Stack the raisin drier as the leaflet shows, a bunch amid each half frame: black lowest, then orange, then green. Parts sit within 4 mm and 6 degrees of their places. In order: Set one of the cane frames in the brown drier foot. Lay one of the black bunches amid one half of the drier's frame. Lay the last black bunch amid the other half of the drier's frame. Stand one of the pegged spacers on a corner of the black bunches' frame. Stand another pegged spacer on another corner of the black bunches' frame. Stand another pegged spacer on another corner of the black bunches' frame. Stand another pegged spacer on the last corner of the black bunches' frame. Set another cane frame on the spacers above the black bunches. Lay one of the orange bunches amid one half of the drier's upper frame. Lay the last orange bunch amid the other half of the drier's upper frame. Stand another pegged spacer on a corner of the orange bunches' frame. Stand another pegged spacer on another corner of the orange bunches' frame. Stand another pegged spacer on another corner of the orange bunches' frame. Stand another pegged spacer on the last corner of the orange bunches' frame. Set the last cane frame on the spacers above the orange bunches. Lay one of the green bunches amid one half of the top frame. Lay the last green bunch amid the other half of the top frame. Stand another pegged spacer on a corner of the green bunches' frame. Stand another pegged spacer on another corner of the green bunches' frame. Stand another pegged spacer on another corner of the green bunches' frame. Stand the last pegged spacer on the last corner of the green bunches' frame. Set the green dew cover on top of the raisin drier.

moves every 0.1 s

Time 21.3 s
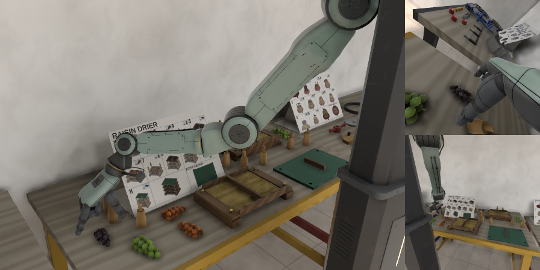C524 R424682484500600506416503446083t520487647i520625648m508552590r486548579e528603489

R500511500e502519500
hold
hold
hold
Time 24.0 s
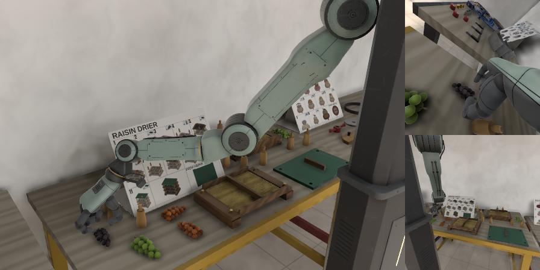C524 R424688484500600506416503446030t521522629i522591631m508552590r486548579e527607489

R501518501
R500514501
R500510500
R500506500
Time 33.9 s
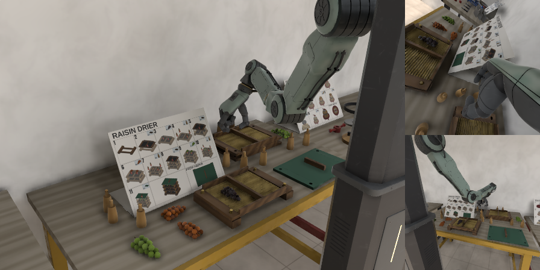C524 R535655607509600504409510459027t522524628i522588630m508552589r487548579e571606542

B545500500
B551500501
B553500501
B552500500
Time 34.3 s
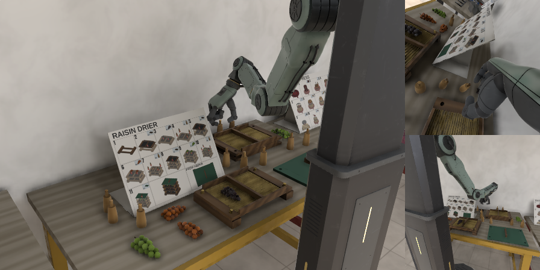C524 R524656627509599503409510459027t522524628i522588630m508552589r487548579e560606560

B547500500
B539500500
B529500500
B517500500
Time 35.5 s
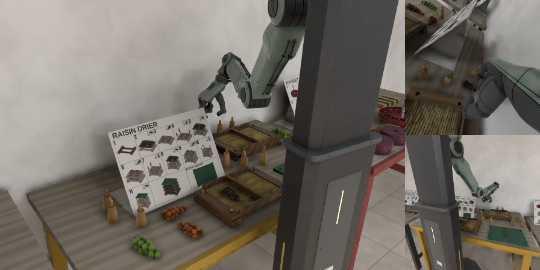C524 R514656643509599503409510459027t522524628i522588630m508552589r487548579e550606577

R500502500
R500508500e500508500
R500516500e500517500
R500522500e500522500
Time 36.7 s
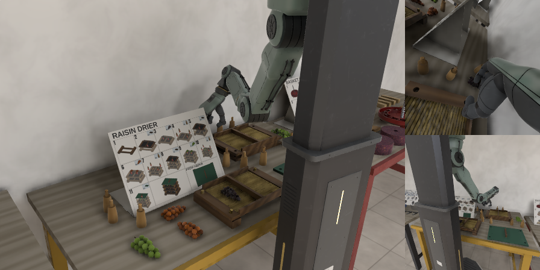C524 R514670643509599503409510459027t522524628i522588630m508552589r487548579e550621577

R489505500500503501500
R477510499499506502500
R465515499499510503500
R458518500499512503500
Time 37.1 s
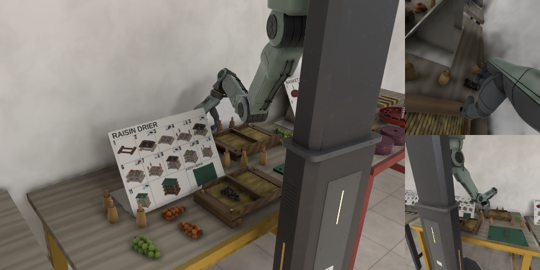C524 R505674643507600501406507467027t522524628i522588630m508552589r487548579e548621576

R459521499499511504500
R467522499500510504500
R482519499
R494514499
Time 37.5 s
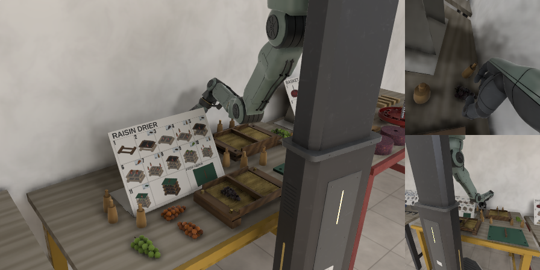C524 R491683642504600499402504480027t522524628i522588630m508552589r487548579e544621575

hold
hold
R500500500
hold
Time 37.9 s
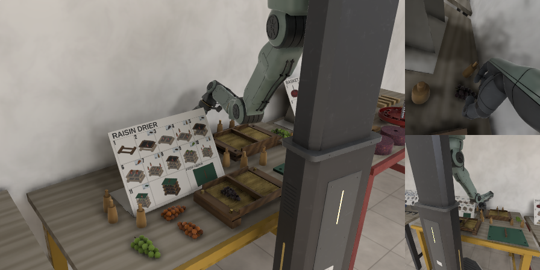C524 R491684642503600500402503480027t522524628i522588630m508552589r487548579e544621574

R500502500t500498500i500502500
R500508501t499498501i499502501
R499514501
R499518501i500501501
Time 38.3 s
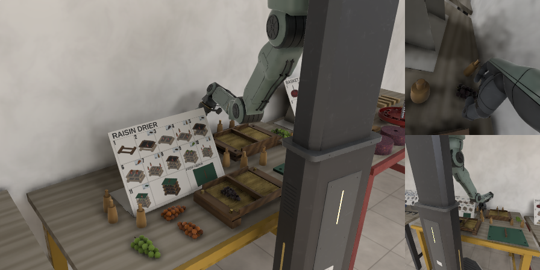C524 R491688642503600500402503480029t522522629i522590631m508552589r487548579e543621575

R499518500
R500515500
R500511500
R500506500
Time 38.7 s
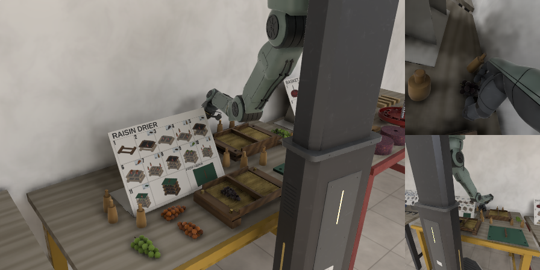C524 R490695642503600499402503480030t521522629i522590631m508552589r487548579e543620576

R500503500
hold
Rm500500501
hold
Rm499500501
R500502500t500501500i500498499
Rt501505500i501495499m500500501
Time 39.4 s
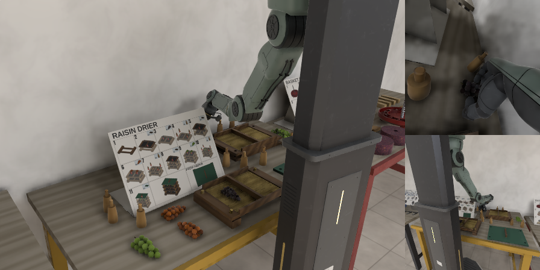C524 R490695642503600500402503480029t521523629i522589631m507552589r487548579e543619576

R500503499
Ri501496500
R500504499i500495500
Rt500503500i500495500
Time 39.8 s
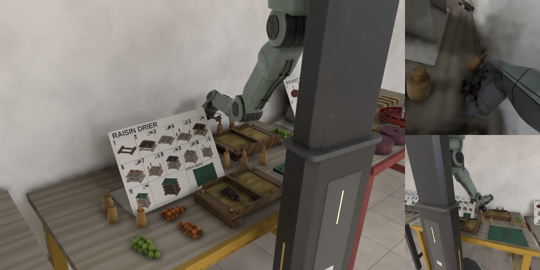C524 R490696642503600500402503480021t522527629i523583631m508552588r487548579e543620576

R500504500i500495500
Rt500500499i500499499m500501501
R500505499t500502498i500497498m500501499r500500498
Rt501503498i501497498m500500496r500500496
R501504499t501505499i501496499m500500496
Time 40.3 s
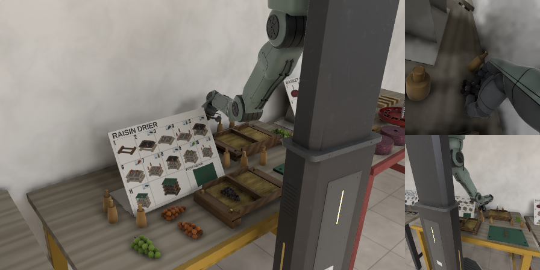C524 R490696642503600500402503480020t522528629i523581630m508553585r487548577e543619576

Rm500500496r500500496
Rm500500496r500500497
R500501499m500500496r500500497
R501492499500501500500m500500496r500501497
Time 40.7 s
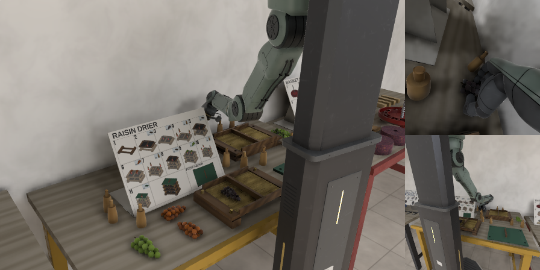C524 R490696642503600500402503480019t523529629i523582630m508553580r487548573e543619576

R502482499500503500500
R505480501500509500500t500502499i500496499m500501498r500501497
R510485501500514499500m500501500r500501498
R513488503501517499500r500502498
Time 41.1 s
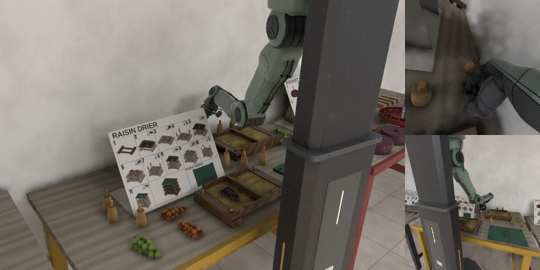C524 R492689642503600500400503492019t523529629i523582630m508553577r487550569e546624571

R513489504501518499500t500503498i501495498m500500499
R512491504500518499500m500500499r500501499
R512492504500518499500
R513491504501518499500t499503499m500500499
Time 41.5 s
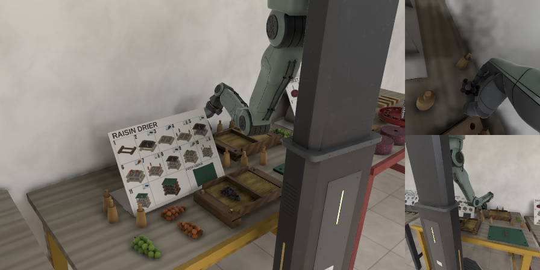C524 R498684644505600499402505520019t523529629i523582630m508554577r486551568e550629563

R513491504501518499500
R513492503500518499500
R512492503500518498500
R512492503500518498500
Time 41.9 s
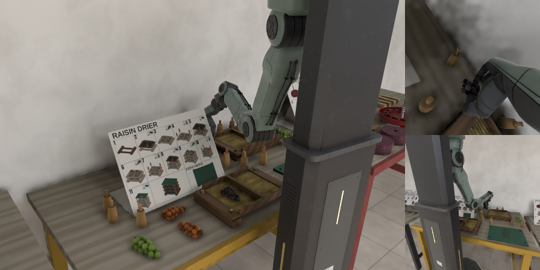C524 R503680645506600498412506547019t523529629i523582630m508554576r486551568e552632557

R512493503500518499500
R512492503501518499500
R512492503500518498500
R511492504500518498500
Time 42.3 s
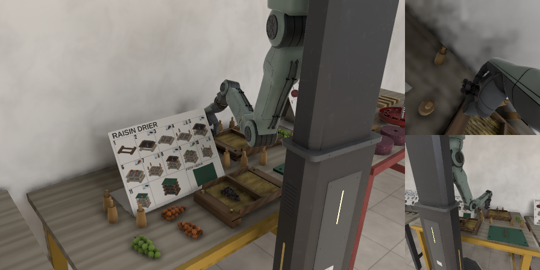C524 R508677647507600497428507569019t523529629i523582630m508554576r486551568e553634552

R511492504500518499500
R512493503500518499500
R512493503500518498500
R512493503500518498500
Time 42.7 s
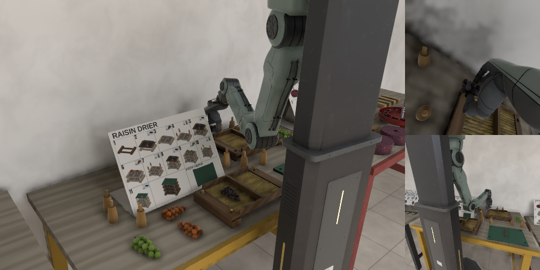C524 R513674649507600494451508587019t523529629i523582630m508554576r486551568e553635549

R512492503499518499500
R513492503499518499500
R513492504500518498500
R512493504499518498500
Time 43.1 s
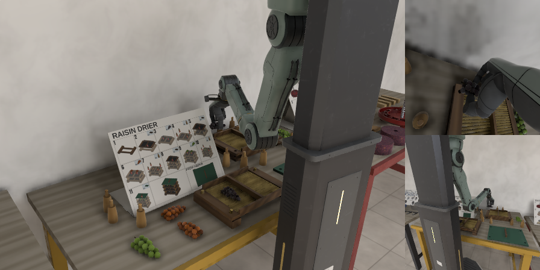C524 R518670650506599492477510597019t523529629i523582630m508554576r486551568e553635549

R512492504499518499500
R512493504499518499500
R512493504499518499500
R512493504499518499500
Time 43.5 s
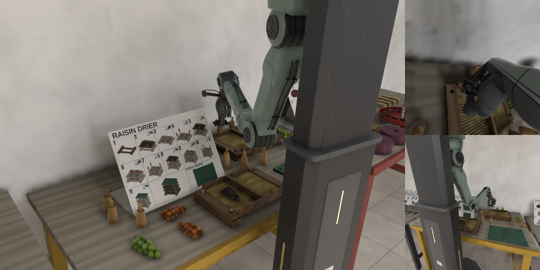C524 R523667652504599488505511599019t523529629i523582630m508554576r486551568e552634551

R512494503499517498500
R512496503499516498500
R511498503499515499500
R508501502499510500500t499502499
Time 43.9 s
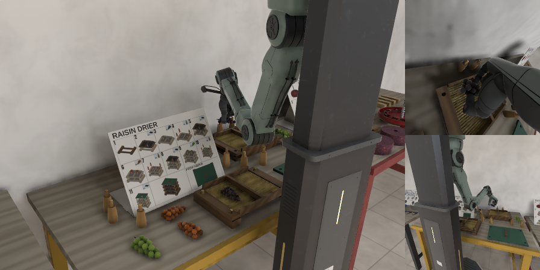C524 R529665654502599486530513595019t523529629i523582630m508554576r486551568e550633554

R504503501500506500500t499501499i500497499m500500502r500500501
R502502500500503499500t499500499m500500504r500499502
Rm500499504r500499503
Rm500499503r500499503
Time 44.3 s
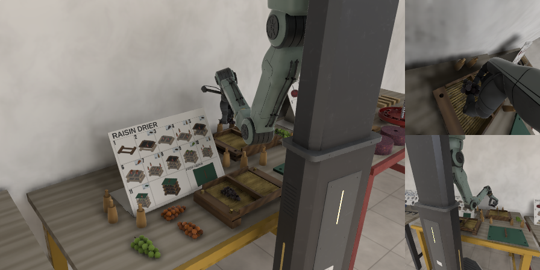C524 R530666654502599486535513593020t522529629i523582630m508553579r487550570e550633554

hold
B500500501
B500500506
Rm500500501r500500501 B500500513
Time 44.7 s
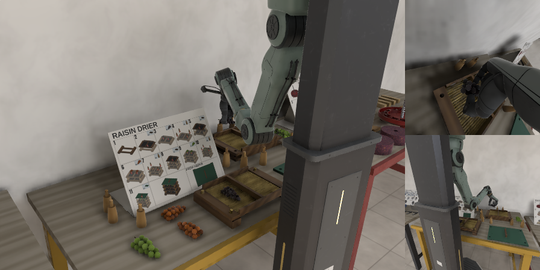C524 R529666654502599486534513593019t522528629i523582630m508552581r487550572e550633554

B500500514
B499500507
B495500500
B487500498
